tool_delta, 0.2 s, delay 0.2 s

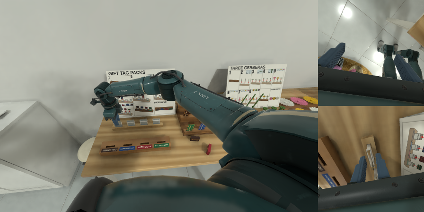R -238 469 389, 1 100 0, -9 0 100, 22. L -485 324 23, 0 100 0, 88 0 47, 110. Base. Head -28 42. Camera 537, 0 67 74, 100 0 0

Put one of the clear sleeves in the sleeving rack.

R500500516500500500500 L500500500 B500500500
